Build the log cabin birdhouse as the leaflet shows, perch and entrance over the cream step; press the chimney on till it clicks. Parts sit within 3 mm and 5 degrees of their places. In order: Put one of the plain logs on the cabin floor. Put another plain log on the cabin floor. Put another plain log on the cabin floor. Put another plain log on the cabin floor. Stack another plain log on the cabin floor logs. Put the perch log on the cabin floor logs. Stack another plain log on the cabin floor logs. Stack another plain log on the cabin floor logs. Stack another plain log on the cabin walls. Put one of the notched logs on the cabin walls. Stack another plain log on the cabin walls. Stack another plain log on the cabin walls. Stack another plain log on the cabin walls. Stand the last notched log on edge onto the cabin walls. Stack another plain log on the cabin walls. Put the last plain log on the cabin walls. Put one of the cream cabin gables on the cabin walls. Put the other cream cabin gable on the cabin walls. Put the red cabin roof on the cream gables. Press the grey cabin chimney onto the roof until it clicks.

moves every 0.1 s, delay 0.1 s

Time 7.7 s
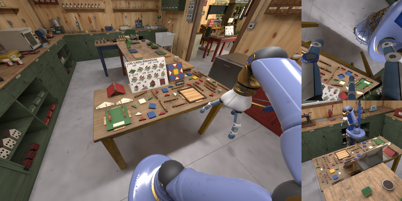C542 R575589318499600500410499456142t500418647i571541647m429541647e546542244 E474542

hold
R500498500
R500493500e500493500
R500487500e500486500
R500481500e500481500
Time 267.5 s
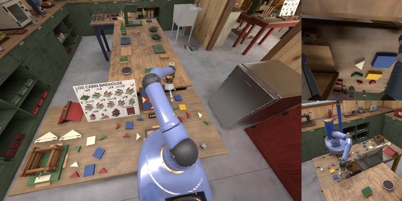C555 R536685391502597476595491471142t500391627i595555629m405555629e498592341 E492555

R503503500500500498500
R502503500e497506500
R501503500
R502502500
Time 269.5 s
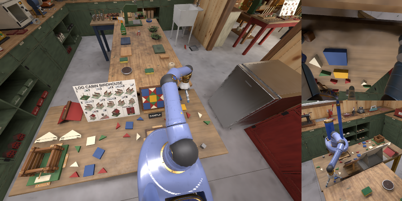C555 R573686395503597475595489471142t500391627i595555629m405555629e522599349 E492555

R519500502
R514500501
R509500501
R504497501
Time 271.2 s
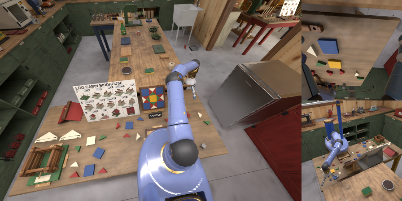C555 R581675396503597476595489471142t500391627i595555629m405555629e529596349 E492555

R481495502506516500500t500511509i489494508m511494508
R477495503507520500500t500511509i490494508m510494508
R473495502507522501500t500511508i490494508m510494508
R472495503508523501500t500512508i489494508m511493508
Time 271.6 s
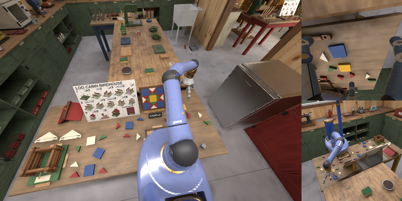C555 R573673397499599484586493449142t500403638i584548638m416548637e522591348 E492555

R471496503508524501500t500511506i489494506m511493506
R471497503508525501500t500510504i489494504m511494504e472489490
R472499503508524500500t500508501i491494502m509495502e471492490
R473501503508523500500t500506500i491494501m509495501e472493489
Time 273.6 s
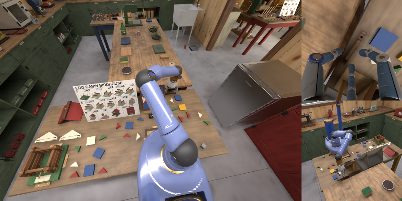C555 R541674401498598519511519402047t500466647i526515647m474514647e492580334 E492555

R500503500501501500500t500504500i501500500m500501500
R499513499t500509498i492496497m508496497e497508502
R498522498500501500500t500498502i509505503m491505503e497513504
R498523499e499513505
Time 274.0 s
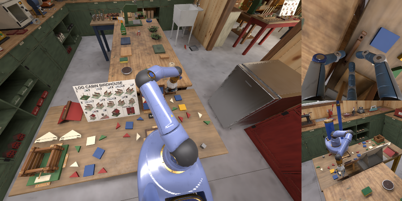C555 R541676401498598519510519402029t500474645i518510644m482511644e491582335 E492555

R499520500500501501500m492504503e501511505
R500518499i503502501
R500514500
R500507500
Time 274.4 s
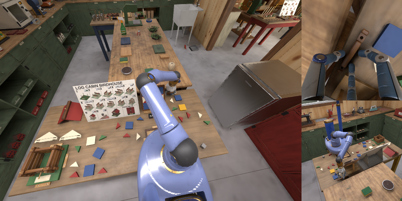C555 R541685400498598519509519402040t500472646i524513646m476514647e491587337 E492555

hold
hold
Rt500503500i497499500m504498500
Rt500509500i492496500m508496500
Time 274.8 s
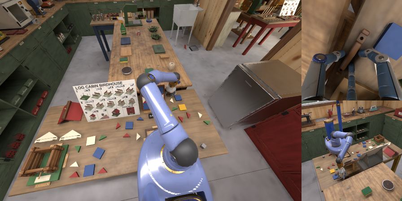C555 R541687400498598519509519402040t500472646i524514646m476514647e492588337 E492555

R500500500t500511500i490494500m511494500
Rt500504500i497498500m503499499
Rt500509496i488493494m512493494
Rt500520489i476486483m525485483
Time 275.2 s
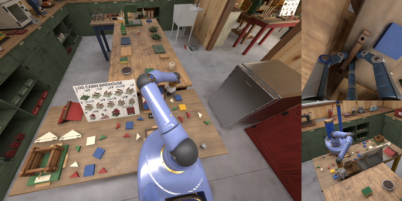C555 R541687400498598519509519402024t500480647i517510646m484510646e492588337 E492555

Rt500529482i467480472m533480472
Ri475482477m526481476
R500495500t500529482i477482479m523481478
R501482499
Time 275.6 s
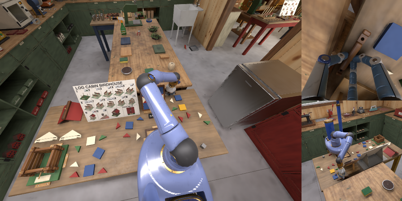C555 R541687400498598519509519402009t500482645i505508641m495508641e492588337 E492555

R503468495
R509458488e498475488
R517457480
R525465470
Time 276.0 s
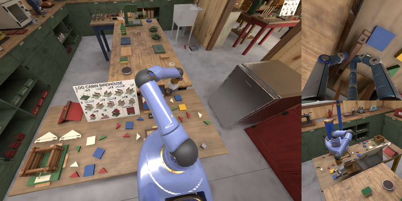C555 R543673397498598520509520402009t500482645i505508641m495508642e491580334 E492555

R527472461
R516473457499500499500e498472479
R498475457e488474472
R478484460e479478466
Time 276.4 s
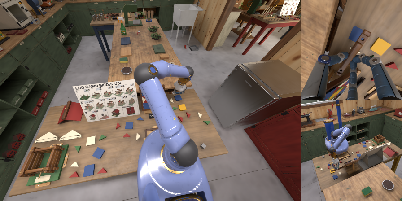C555 R551660380498598520509520402009t500482645i505508641m495508642e492567326 E492555

R467494465499500500500e475485465
R468503472e477493471
R476507480
R488505490
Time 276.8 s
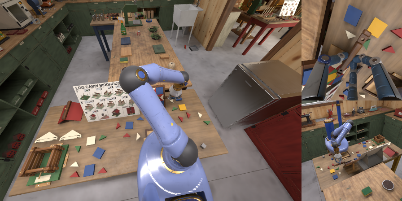C555 R539658366498598520509520402009t500482645i505508641m495508642e483559312 E492555

R497502497
hold
hold
hold
B499502500
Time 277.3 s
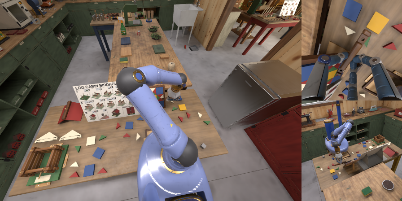C555 R537659365498598519509519402009t500482645i505508641m495508642e481559309 E492555

B498506500
B497510500
B495514500
B494518500
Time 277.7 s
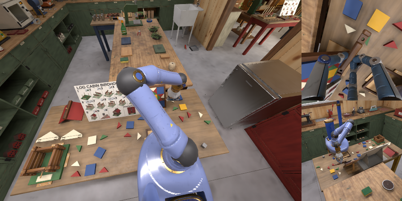C555 R537659365498598519509519402009t500482645i505508641m495508642e481559309 E492555

B492522500
B491525500
B490528500
B489531501
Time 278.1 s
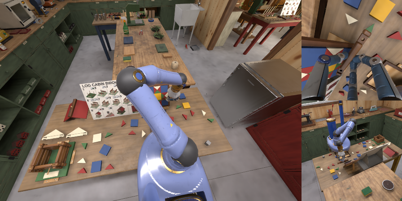C555 R537659365498598519509519402009t500482645i505508641m495508642e481559309 E492555

B488534501
B488537500
B487540500
B486541500
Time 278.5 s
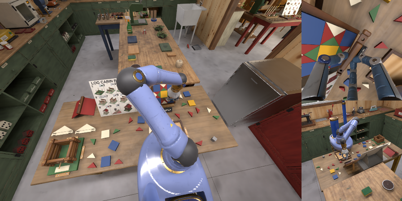C555 R537659365498598519509519402009t500482645i505508641m495508642e481559310 E492555

B485542500
B485544500
B484545500
B484545501
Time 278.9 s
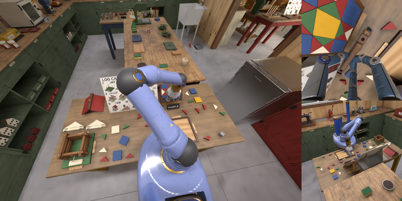C555 R537659365498598519509519402009t500482645i505508641m495508642e481559309 E492555

B484546501
B485545500
B485545500
B484545500
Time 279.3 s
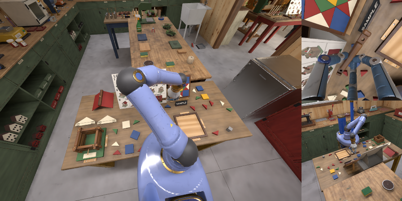C555 R537659365498598519509519402009t500482645i505508641m495508642e482559310 E492555

B485543500
B486541501
B486539501
B487538500
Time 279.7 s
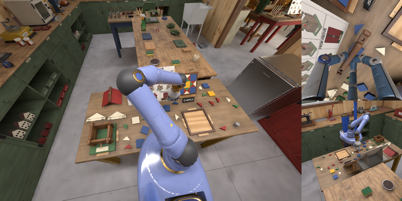C555 R537659365498598519509519402009t500482645i505508641m495508642e481559309 E492555

B488536500
B489532500
B490529500
B491526500
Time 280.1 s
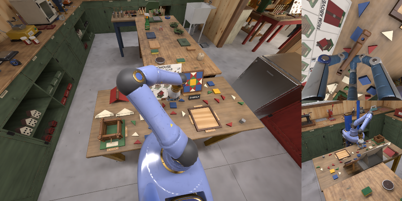C555 R537659365498598519509519402009t500482645i505508641m495508642e482559309 E492555

B492523500
B493519500
B494515500
B496512501
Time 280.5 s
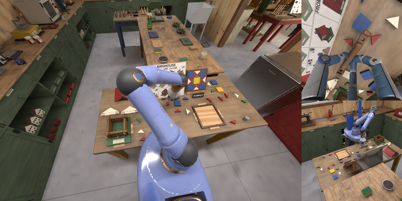C555 R537659365498598519509519402009t500482645i505508641m495508642e481559309 E492555

B498508501
hold
hold
R487498492499492500500
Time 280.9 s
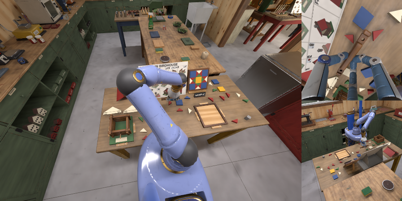C555 R537659365498598519509519402009t500482645i505508641m495508642e482559309 E492555

R470498484498483499500
R457497476498475499500
R451498472497471499500e489487460
R448497471497469499500e489489457
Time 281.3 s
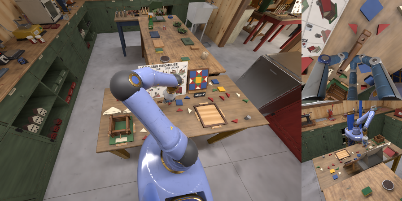C555 R526659358495599516531517406009t500482645i505508641m495508642e479555300 E492555

R445497470497468499500e492490456
R445498470497467498500e495492457
R446498470497468498500e497494459
R445498470497468498500e499496460
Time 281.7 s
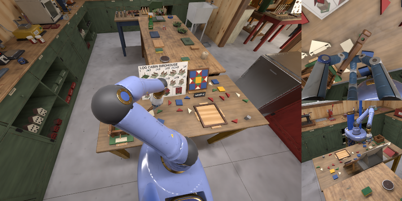C555 R503658346492599509571512431009t500482645i505508641m495508642e474551280 E492555

R445497470497468498500e501497463
R446497470498468498500e501499466
R446498470499468498500
R449498472499471498500
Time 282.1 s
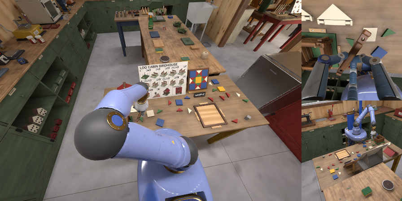C555 R479657332494600503596507472009t500482645i505508641m495508642e474550263 E492555

R457498476499475498500
R470498484499482499500
R483499491499490500500
R493500496500496500500
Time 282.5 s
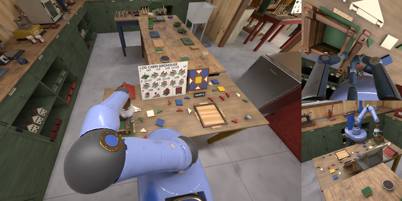C555 R461656322497600500600503509009t500482645i505508641m495508642e475551254 E492555

R498500499
hold
hold
R500500500
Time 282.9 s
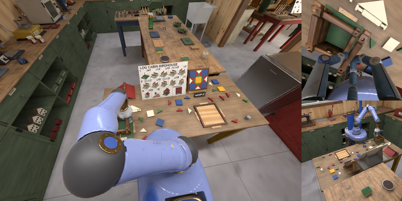C555 R459656321497600500599502512009t500482645i505508641m495508642e474551253 E492555

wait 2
R500499500
hold
R499502500499499500500
R496506499498498500500
R495509499498498500500
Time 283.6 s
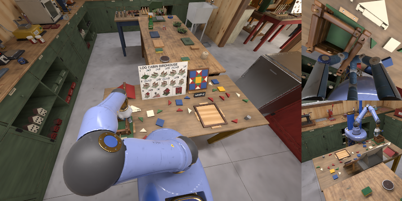C555 R458657321497600499599503513009t500482645i505508641m495508642e474551254 E492555

R495509498499498500500
R497509498499499500500
R499508499
R500508500
